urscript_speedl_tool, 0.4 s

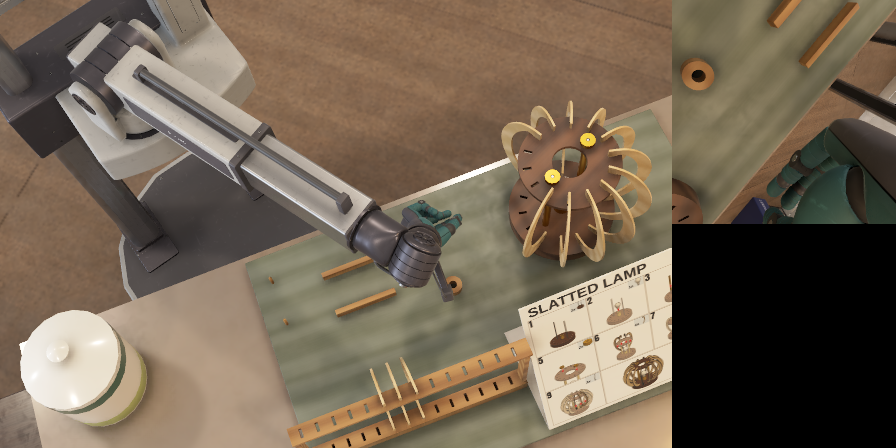R -16 1624 681, 66 46 59, -70 65 28, 7, tips 16 37 120, 23 60 122, 6 59 122, -8 31 77, -18 32 69. Base. Camera 2714, -13 91 38, 99 14 0

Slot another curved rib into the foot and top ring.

speedl(in_tool([0.047, -0.032, -0.160, -0.33, 0.52, -0.35]), a=5)
rq_move(229)
set_thumb([0.001, 0.001, -0.002])
set_index([-0.001, 0.000, -0.002])
set_middle([0.000, 0.001, -0.001])
set_ring([0.001, 0.003, -0.001])
set_little([0.000, -0.001, 0.000])
set_base([0.000, 0.000, 0.000])
